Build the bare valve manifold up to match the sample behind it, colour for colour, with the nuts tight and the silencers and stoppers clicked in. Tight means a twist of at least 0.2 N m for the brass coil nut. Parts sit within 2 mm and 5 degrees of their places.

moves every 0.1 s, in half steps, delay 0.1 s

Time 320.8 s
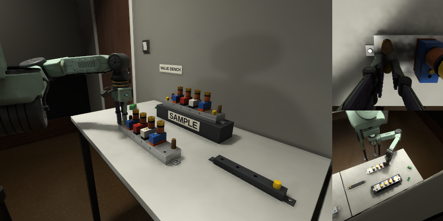C519 R453569419500600500565500424013e364518429

R502512501
hold
hold
R500504500
R500496500
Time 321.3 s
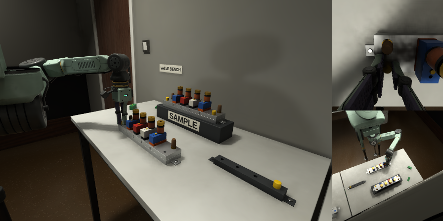C519 R453569419500600500565500424013e364518429

hold
R500494500
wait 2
R500496500
R500498500500500500517
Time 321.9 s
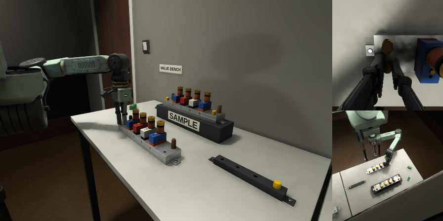C519 R453569419500600500565500424013e364518429

hold
hold
R500502500
hold
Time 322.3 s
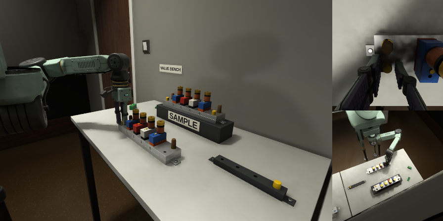C519 R453569419500600500565500424031e364518429

hold
R500500500
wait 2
R500476500
R500450500
R502420501
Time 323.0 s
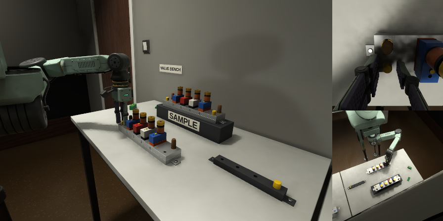C519 R453566419500600500565500424030e364516429

R510404498
R533404476e544436497
R561420449e573428503
R587452427e599436509
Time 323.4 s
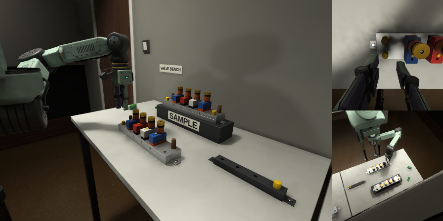C519 R458547416500600500565500424030e373504429

R604476415e625450512
R610496412e641482518
R612506411e649498514
R614512410e655514507
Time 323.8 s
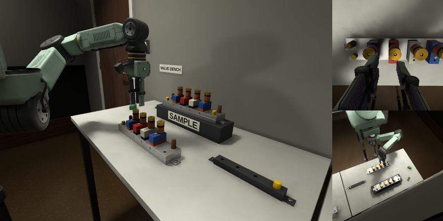C519 R479542399500600500564500424030e401497432

R613514407e652506489
R615514405e645496469
R616514407e648516462
R615516408e642526454
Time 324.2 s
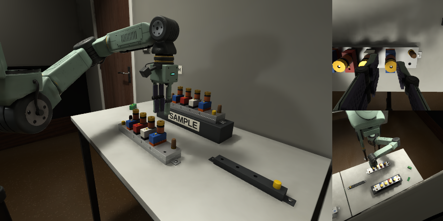C519 R504545380499600500565501424030e434499427

R614522410
R613524407
R608526410
R610528412
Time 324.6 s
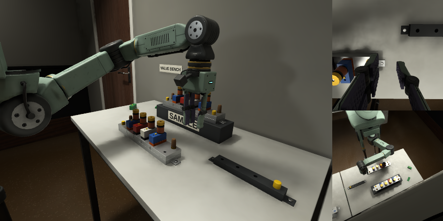C519 R527549361499600500564501424030e460502413

R610530414
R611536413
R606540419
R599542424
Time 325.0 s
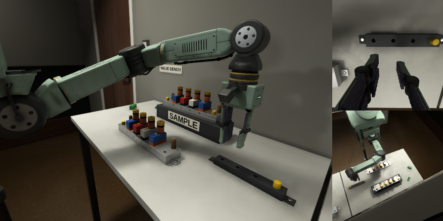C519 R550555343499600500565500424030e480507391

R586544437
R566542451e536520416
R541536469
R521526487
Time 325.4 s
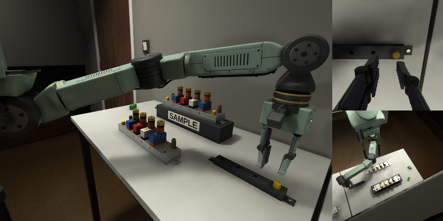C519 R566563331499600500565501424030e489512373

R507522498
hold
hold
R502500501
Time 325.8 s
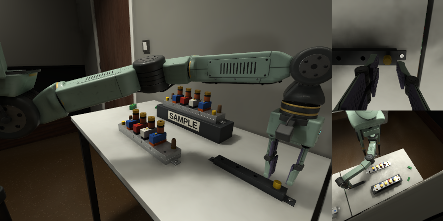C519 R568566330500600500565500424030e489514373

hold
R502504501
R502516501
R502530501
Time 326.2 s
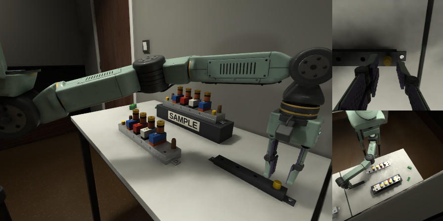C519 R568567330500600500564500424030e489514373

R502530501
R500520500
R500510500
hold
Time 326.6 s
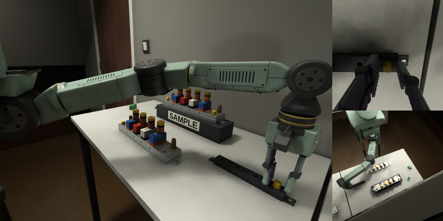C519 R568572330500600500565500424030e489516374

hold
R498500499500500500476
hold
R500498500
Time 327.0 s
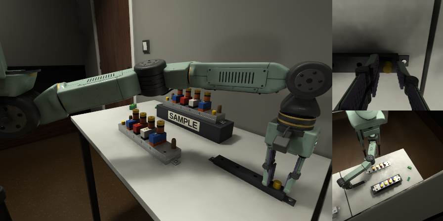C519 R568572330500600500565500424023e489516374

hold
hold
hold
hold
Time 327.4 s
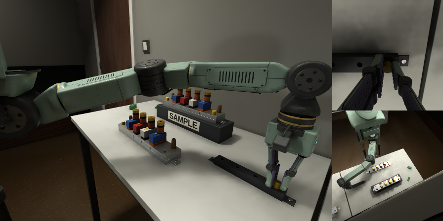C519 R568572330500600500565500424014e489516374

hold
hold
hold
R501478498
